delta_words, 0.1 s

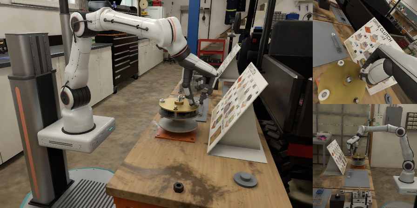R 161 278 842, 3 100 1, 94 -3 34, 7, tips 22 46 176, 22 86 179, 10 63 89, -14 60 80, -31 59 73. Base. Camera 419, 0 33 94, 100 -1 0

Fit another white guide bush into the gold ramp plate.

R right 0 open 2t500498500i500502500m500500500r500500500l501500500 B500500500
